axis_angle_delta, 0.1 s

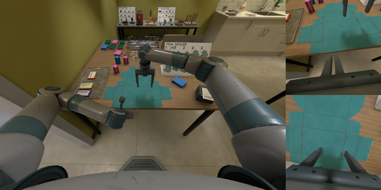R 668 -15 876, 0 -1 -100, 1 -100 1, 96. L 479 117 813, 63 1 -78, 1 -100 0, 10. Base. Head 0 50. Camera 133 1 1401, 64 0 -77, 0 -100 0

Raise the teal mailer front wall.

right position: 1.4 1.3 -3.0; rotation: 0.75 -0.66 -0.08 0.6; gripper: 9.2
left position: -0.3 -0.2 -2.7; rotation: -0.01 -1.00 0.00 3.4; gripper: 0.6
base: 0.0 0.0 0.0
